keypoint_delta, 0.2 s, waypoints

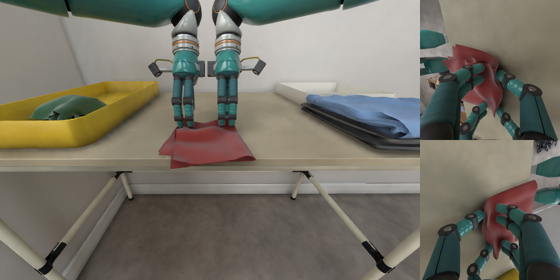R 40 129 336, 0 93 -37, -9 -37 -92, 20, tips 0 -19 145, 12 18 147, -12 18 147. L -53 130 331, 0 93 -37, 5 37 93, 21, tips 0 20 146, 12 -18 147, -12 -18 146. Base. Head 0 29. Camera 158, 0 48 88, 100 0 0

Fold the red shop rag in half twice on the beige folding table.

R500486505502500499502499499t500500500i500500500m500501500 L501486506500498495500501503t500501500i500500500m500500500 B500500500 E500505
